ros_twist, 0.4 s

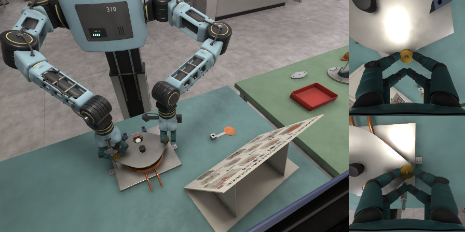R 526 0 943, 0 0 -100, 28 -96 0, 20, tips 19 -18 130, 19 19 131, -19 6 126, -19 -4 126. L 483 208 944, -1 0 -100, -99 14 1, 20, tips 19 17 131, 19 -19 131, -19 -5 127, -19 5 127. Base. Camera 955 197 1555, -69 5 -72, 11 99 -3

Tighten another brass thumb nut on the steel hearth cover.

right_twist: {linear: {x: -0.002, y: 0.009, z: 0.000}, angular: {x: 0.00, y: -0.02, z: -0.41}}
right_gripper: {position: 0.005}
right_thumb: {thumb_x: 0.000, thumb_y: 0.000, thumb_z: 0.000}
right_index: {index_x: 0.000, index_y: 0.000, index_z: 0.000}
right_middle: {middle_x: 0.000, middle_y: 0.000, middle_z: 0.000}
right_ring: {ring_x: 0.000, ring_y: 0.000, ring_z: 0.000}
left_twist: {linear: {x: 0.000, y: 0.000, z: 0.000}, angular: {x: 0.00, y: 0.00, z: 0.00}}
left_gripper: {position: 0.005}
left_thumb: {thumb_x: 0.000, thumb_y: 0.000, thumb_z: 0.002}
left_index: {index_x: 0.000, index_y: 0.000, index_z: 0.000}
left_middle: {middle_x: 0.000, middle_y: 0.000, middle_z: 0.000}
left_ring: {ring_x: 0.000, ring_y: 0.000, ring_z: 0.000}
cmd_vel: {linear: {x: 0.000, y: 0.000}, angular: {z: 0.000}}
